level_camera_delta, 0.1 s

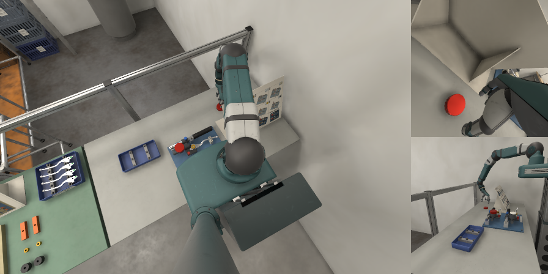R 93 907 623, -22 97 8, 32 15 -94, 47, tips 15 4 124, 15 90 126, 6 43 74. Base. Head -25 68. Camera 1002, 0 93 37, 100 0 0

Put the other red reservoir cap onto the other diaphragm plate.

R500512499498515490501t500500500i500500500m500500499 B500500500
